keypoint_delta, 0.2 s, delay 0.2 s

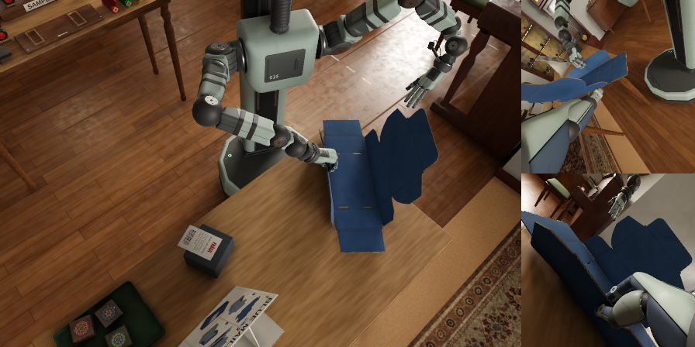R 250 1185 798, 21 98 3, 97 -21 14, 0, tips 14 31 104, 18 40 105, 3 39 105, -10 38 102. L 609 1113 1076, 10 99 9, 75 -14 65, 25, tips 46 -87 63, 23 -120 82, 4 -129 86, -15 -122 82. Base. Camera 2017, 1 84 54, 100 -1 0

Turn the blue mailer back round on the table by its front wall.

R488500516500499496500500491t502537476i497477487m502489493r501496498 L500500500503500503496501497t501500501i500500500m501500500r499500499 B500500500
